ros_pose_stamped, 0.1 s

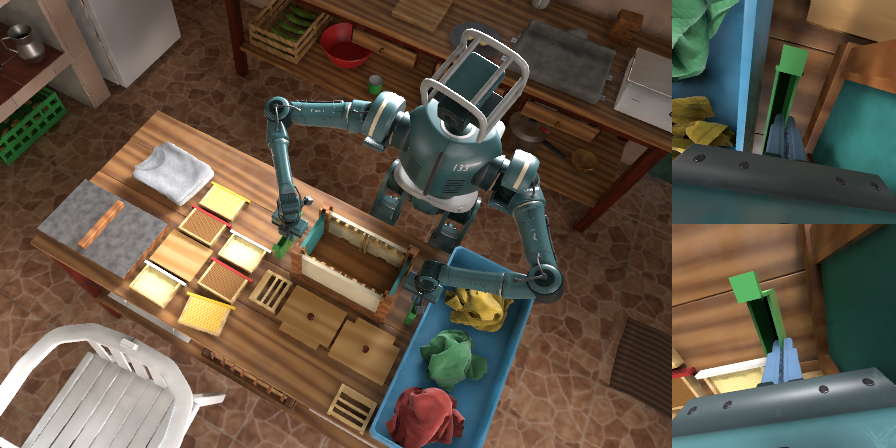R 390 -342 79, 0 0 -100, 0 100 0, 2. L 373 122 72, 0 0 -100, 0 -100 0, 2. Base. Camera 1019 79 1548, -45 -19 -88, -48 87 6
right_pose: {position: {x: 0.3895, y: -0.3420, z: 0.0794}, orientation: {x: -0.002, y: -1.000, z: 0.000, w: 0.001}}
right_gripper: {position: 0.0023}
left_pose: {position: {x: 0.3732, y: 0.1219, z: 0.0722}, orientation: {x: -1.000, y: 0.000, z: 0.000, w: 0.002}}
left_gripper: {position: 0.0023}
base: {forward: 0.0000, left: 0.0000, turn_left: 0.000}

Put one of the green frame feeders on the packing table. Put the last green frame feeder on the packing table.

right_pose: {position: {x: 0.3895, y: -0.3420, z: 0.0753}, orientation: {x: -0.002, y: -1.000, z: 0.001, w: 0.002}}
right_gripper: {position: 0.0026}
left_pose: {position: {x: 0.3732, y: 0.1218, z: 0.0721}, orientation: {x: -1.000, y: 0.000, z: 0.000, w: 0.002}}
left_gripper: {position: 0.0031}
base: {forward: 0.0000, left: -0.0002, turn_left: 0.000}
